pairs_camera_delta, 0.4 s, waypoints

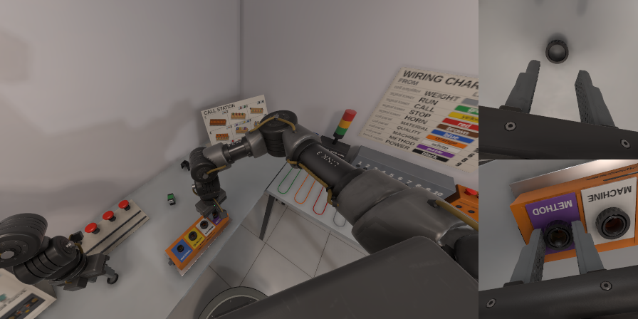R -101 222 668, 0 70 71, -66 54 -53, 30. L -441 374 523, 0 70 71, 97 -18 18, 40. Base. Camera 1456, 0 -70 -71

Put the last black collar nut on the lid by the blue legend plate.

R: position x=+0 y=+0 z=+0 rotation rx=-0.1 ry=+0.1 rz=+0.2 grip=+15 | L: position x=+0 y=+0 z=+0 | base forward=+0 left=+0 turn_left=+0.0
